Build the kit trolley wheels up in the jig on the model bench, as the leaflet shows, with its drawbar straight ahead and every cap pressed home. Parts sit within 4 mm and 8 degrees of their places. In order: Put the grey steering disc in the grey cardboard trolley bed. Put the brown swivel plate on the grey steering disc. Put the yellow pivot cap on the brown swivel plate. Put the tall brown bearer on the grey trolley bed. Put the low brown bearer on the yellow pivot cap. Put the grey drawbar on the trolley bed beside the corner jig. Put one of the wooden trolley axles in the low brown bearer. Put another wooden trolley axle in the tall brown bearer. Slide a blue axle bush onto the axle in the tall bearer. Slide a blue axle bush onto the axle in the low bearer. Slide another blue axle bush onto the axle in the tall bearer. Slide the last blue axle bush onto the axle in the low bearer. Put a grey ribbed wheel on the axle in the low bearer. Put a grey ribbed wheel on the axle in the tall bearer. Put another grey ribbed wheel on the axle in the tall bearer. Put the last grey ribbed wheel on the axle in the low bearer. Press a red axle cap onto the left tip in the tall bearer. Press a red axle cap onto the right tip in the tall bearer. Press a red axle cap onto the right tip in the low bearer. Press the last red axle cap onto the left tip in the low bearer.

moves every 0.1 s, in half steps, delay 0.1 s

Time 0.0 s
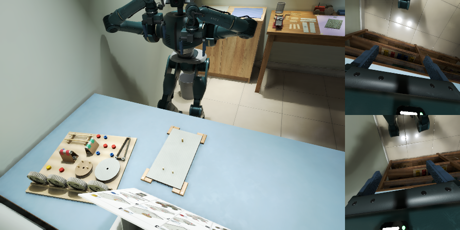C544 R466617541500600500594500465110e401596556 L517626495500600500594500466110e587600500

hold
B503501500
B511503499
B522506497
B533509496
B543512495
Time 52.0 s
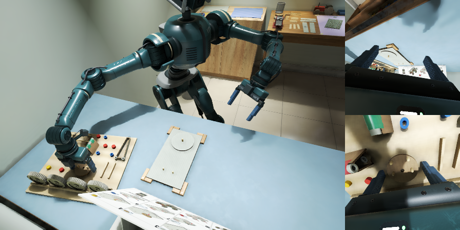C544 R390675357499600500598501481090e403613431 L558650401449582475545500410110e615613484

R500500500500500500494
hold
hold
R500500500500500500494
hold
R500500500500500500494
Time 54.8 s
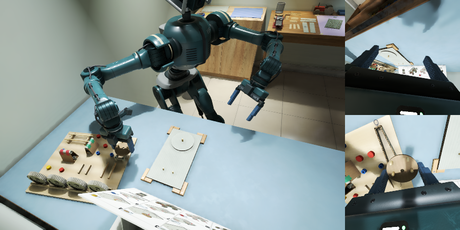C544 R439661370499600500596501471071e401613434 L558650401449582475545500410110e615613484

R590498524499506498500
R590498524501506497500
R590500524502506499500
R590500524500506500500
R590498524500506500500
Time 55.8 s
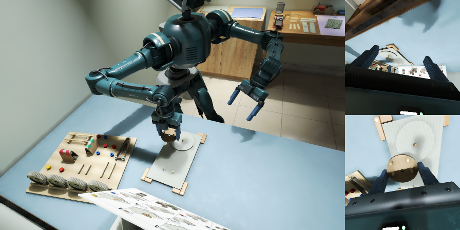C544 R486661383500600500592500461071e418606413 L558650401449582475545500410110e615612484

R555536516 Le500506500
R535544510499502498500e524498482
R517542507
R510528505
R503518503
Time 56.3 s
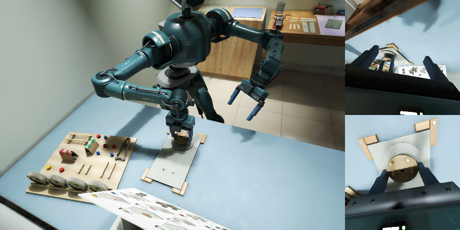C544 R495670386500600500591500459071e424606408 L558650401449582475545500410110e615612484

hold
R500500500
hold
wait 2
R500502500
R499506498
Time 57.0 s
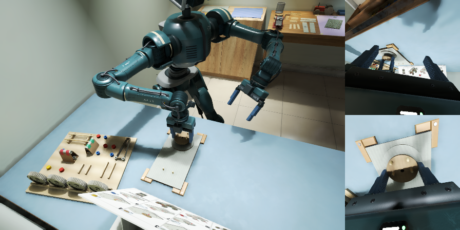C544 R496671386500600500591500460071e424606408 L558650401449582475545500410110e615612484

R499508498
R500508500
R500508500
R500508500
R500508500
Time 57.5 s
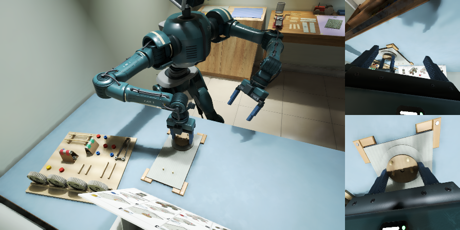C544 R495674386500600500591500460071e424607407 L558650401449582475545500410110e615612484

R500508500
R500506500
R500504500
hold
R500502500
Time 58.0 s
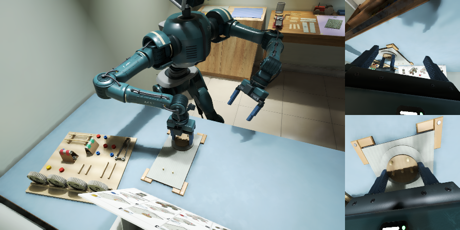C544 R496675386500600500591500460071e425607407 L558650401449582475545500410110e615612484

hold
hold
R500500500500500500515
hold
hold
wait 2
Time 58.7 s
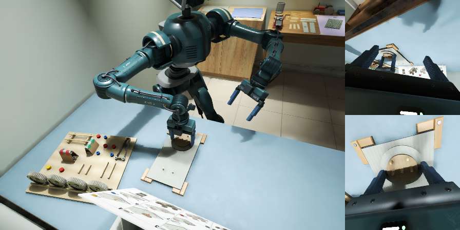C544 R496675386500600500591500460086e425607407 L558650401449582475545500410110e615612484

hold
R500484500
R498464501
R498440501
R496428499500500500497
R475432495498500501507
